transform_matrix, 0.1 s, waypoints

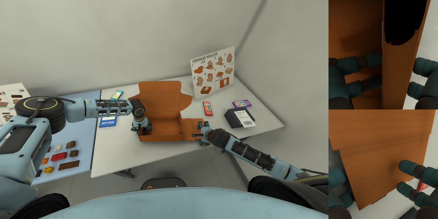R 401 -256 10, 53 0 -85, 85 -4 53, 38, tips 19 -27 112, 19 27 111, -19 27 112, -19 -27 112. L 442 107 9, -7 1 -100, 4 100 0, 4, tips 19 14 107, 19 -6 106, -19 -6 107, -19 13 107. Base. Head -4 54. Camera 125 -5 652, 59 -4 -81, -7 -100 0
right matrix: 0.032 0.847 0.530 0.401 0.999 -0.036 -0.003 -0.256 0.017 0.530 -0.848 0.010; gripper: 0.038; thumb: 0.019 -0.027 0.112; index: 0.019 0.027 0.111; middle: -0.019 0.027 0.112; ring: -0.019 -0.027 0.112
left matrix: -0.997 0.037 -0.072 0.442 0.037 0.999 0.007 0.107 0.073 0.004 -0.997 0.009; gripper: 0.004; thumb: 0.019 0.014 0.107; index: 0.019 -0.006 0.106; middle: -0.019 -0.006 0.107; ring: -0.019 0.013 0.107
base: 0.000 0.000 0.000
head: -0.070 0.937

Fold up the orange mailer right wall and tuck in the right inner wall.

right matrix: 0.036 0.844 0.534 0.403 0.999 -0.040 -0.003 -0.256 0.019 0.534 -0.845 0.007; gripper: 0.040; thumb: 0.019 -0.030 0.113; index: 0.019 0.027 0.112; ring: -0.019 -0.031 0.114
left matrix: -0.999 0.038 -0.013 0.441 0.038 0.999 0.004 0.107 0.013 0.003 -1.000 0.005; gripper: 0.000; thumb: 0.019 0.013 0.106; index: 0.019 -0.005 0.105; middle: -0.019 -0.005 0.105; ring: -0.019 0.012 0.106
head: -0.079 0.935
